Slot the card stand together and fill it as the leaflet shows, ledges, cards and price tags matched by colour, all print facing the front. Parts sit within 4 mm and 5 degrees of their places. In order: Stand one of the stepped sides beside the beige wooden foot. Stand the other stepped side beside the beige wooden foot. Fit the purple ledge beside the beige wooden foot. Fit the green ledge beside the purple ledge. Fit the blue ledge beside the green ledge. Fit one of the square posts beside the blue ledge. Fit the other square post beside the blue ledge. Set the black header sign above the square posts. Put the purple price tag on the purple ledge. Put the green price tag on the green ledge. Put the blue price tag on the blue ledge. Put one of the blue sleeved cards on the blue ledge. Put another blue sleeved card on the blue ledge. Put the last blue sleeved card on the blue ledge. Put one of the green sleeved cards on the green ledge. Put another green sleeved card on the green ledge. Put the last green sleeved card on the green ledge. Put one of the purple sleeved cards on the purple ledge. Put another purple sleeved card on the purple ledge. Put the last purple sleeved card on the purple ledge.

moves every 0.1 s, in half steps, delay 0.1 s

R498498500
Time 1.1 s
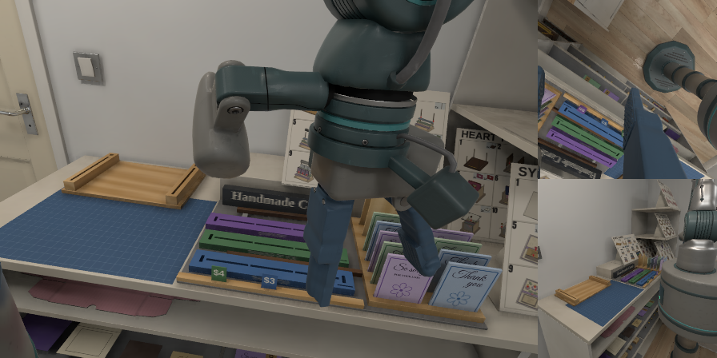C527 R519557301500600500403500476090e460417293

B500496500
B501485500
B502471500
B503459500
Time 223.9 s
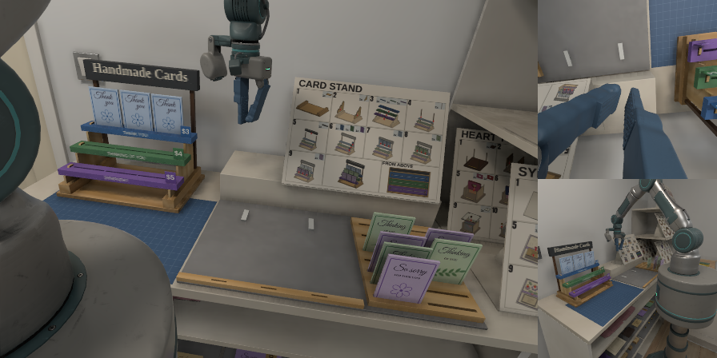C527 R492557436503600502415502552011e462442359

R548510471499462498500
R548510471499462498500
R547510469499462498500
R545510468499462498500
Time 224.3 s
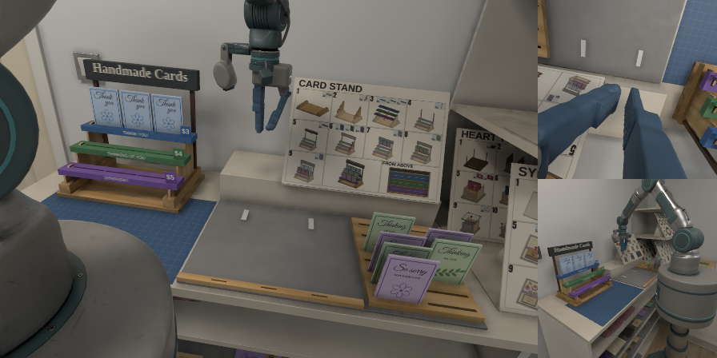C527 R504560430503600502402503521011e467442357

R545510467500462498500
R545508469500464498500
R545508471500464498500
R547510470500462498500
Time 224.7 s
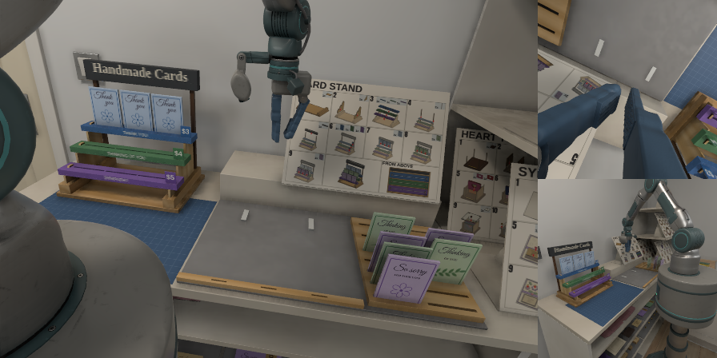C527 R514563423503600503400503493011e473442355

R548510469500462498500
R549510468500462498500
R550508468501462498500
R552508467499462497500
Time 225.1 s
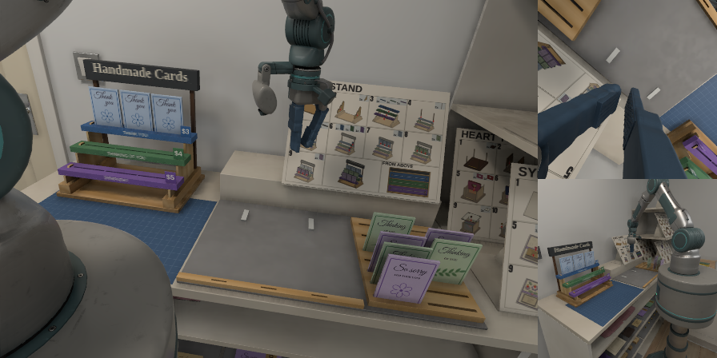C527 R525566417503600504407504464011e479443353

R552510466499464497500
R552510464499464497500
R554510465499462497500
R551510465501462498500
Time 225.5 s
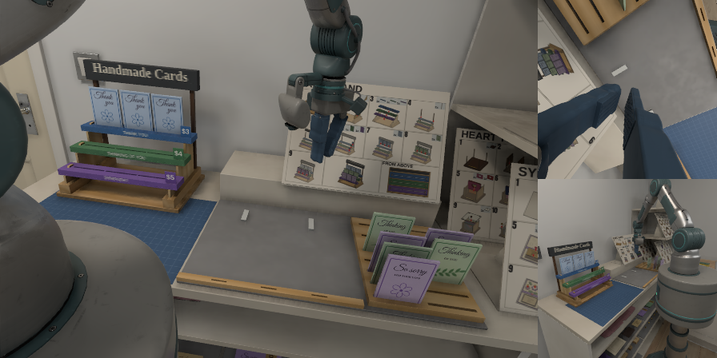C527 R536568411502600505418505442011e485445350

R552512465501462498500
R556512462500462497500
R559514461500462497500
R559514459500462497500
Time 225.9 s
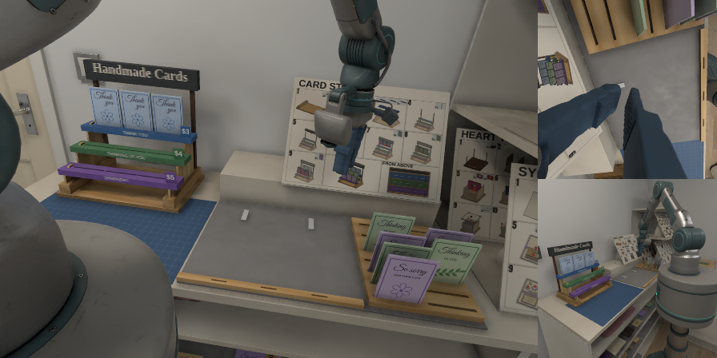C527 R550572403502600506442506419011e492448348

R565516457501464497500
R571518455499464498500
R574522456499464498500
R571522457500466496500
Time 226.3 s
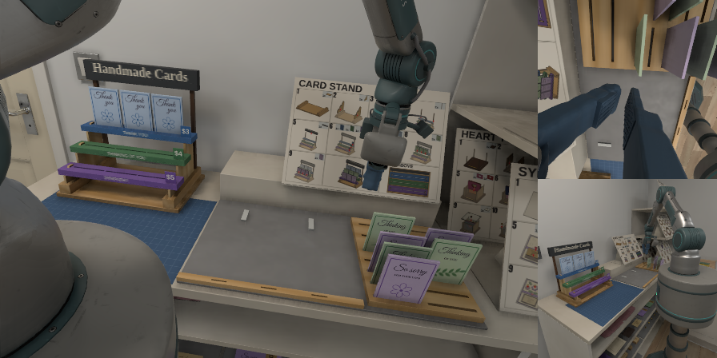C527 R565576394501600506467506406011e502454344

R560524463501472496500
R545530473500480498500
R525532483500488498500
R509524493500494498500
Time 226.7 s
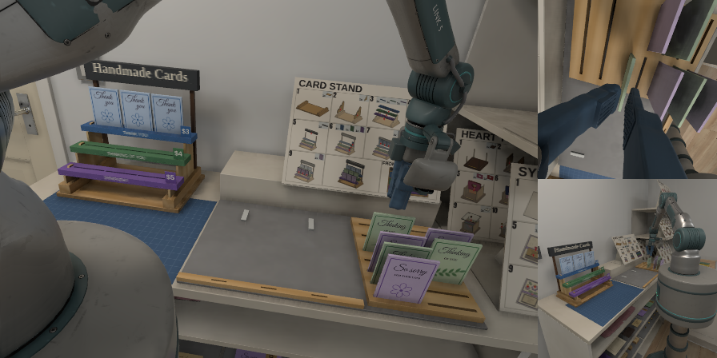C527 R577583387500600506486506401011e510462342

R499510496
R498502498
hold
hold
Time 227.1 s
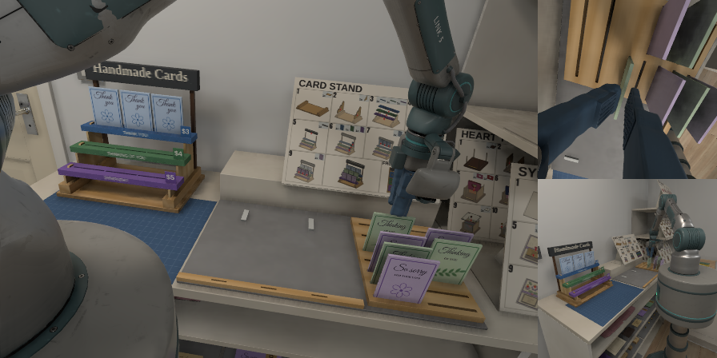C527 R578586387501600506487506401011e512464342

hold
R496512499
R494528499
R496544501
R501550504
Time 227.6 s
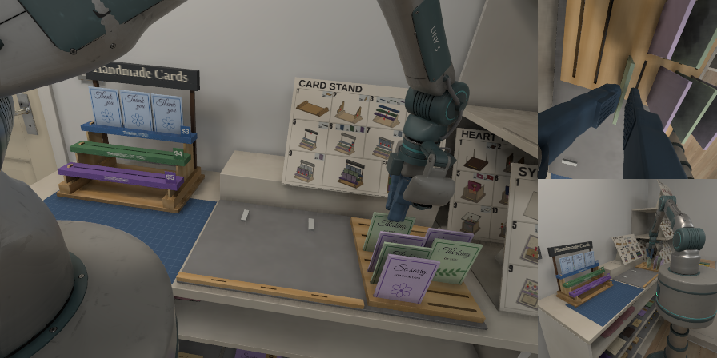C527 R577591387501600506487506401011e513466343

R499544504
R498528502
R498510500
hold
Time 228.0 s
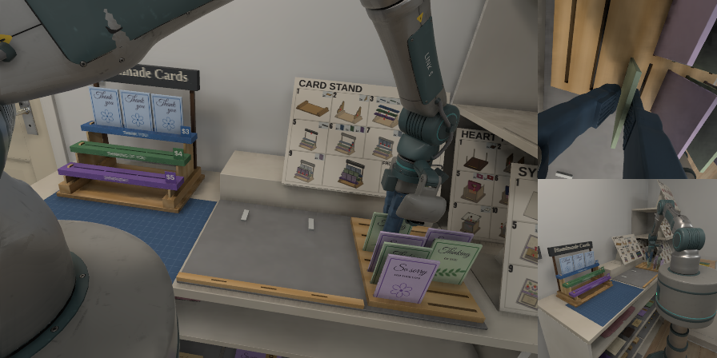C527 R577599388501600506487506401011e516472345

R500498498
R500498498500500500489
hold
R498496496
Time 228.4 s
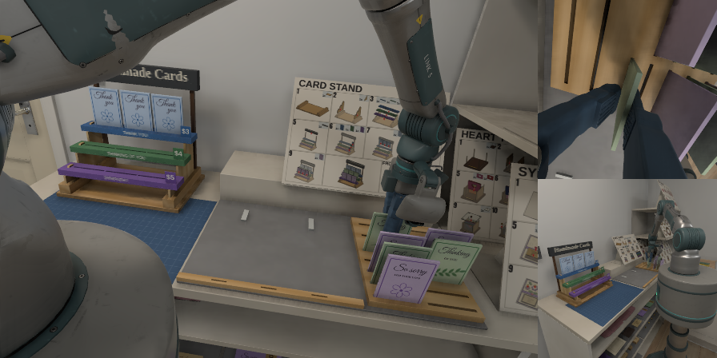C527 R578600388501600506487506401011e516472346

hold
hold
hold
hold
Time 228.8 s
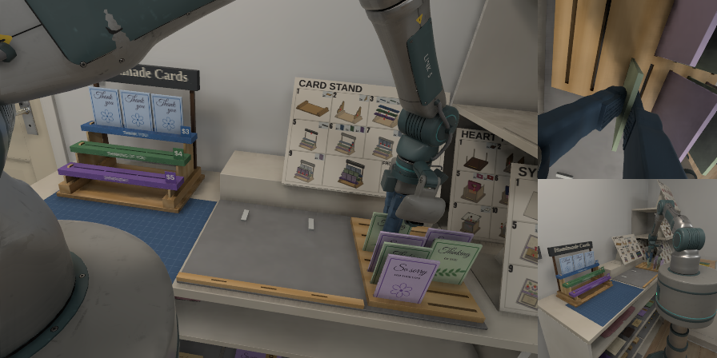C527 R577600388501600506487506401003e516472346

hold
R499486494
R499472494
R497454494
R493442495
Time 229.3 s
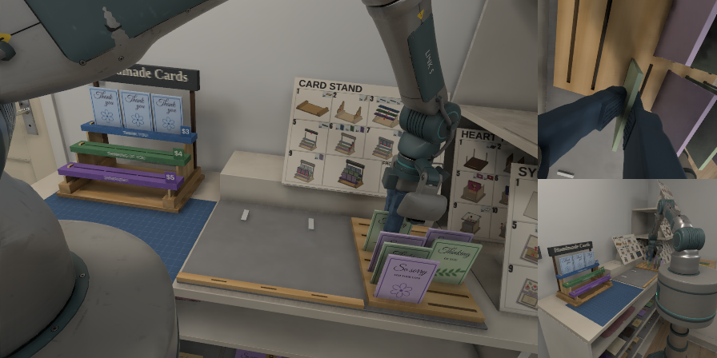C527 R578597388501600506487507401003e515471345

R478436505
R455438514
R427450526
R406464534
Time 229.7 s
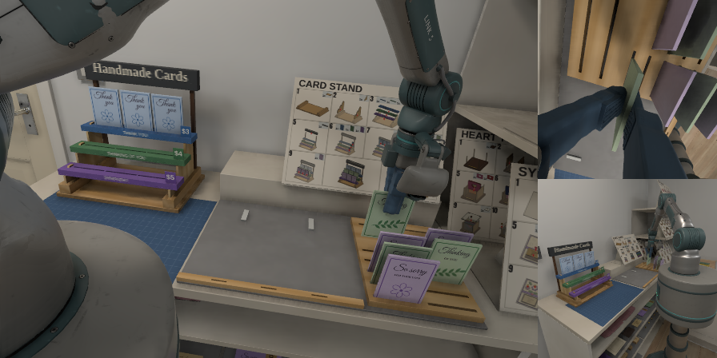C527 R575586389501600506487506401003e509461344

R398476537
R398484537
R396488536498500502500
R396488536
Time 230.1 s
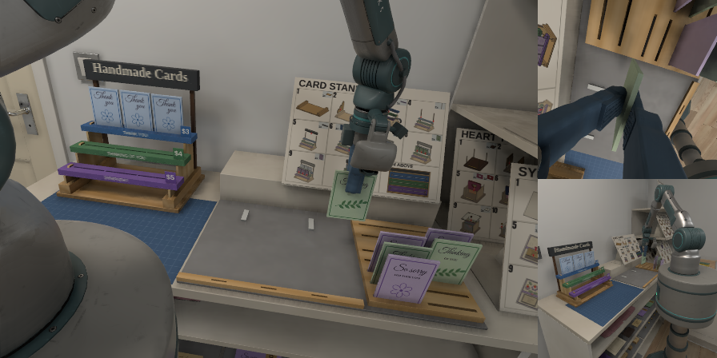C527 R552579398502600506487506401003e497451347

R396488536
R394486536
R394484534
R394484534
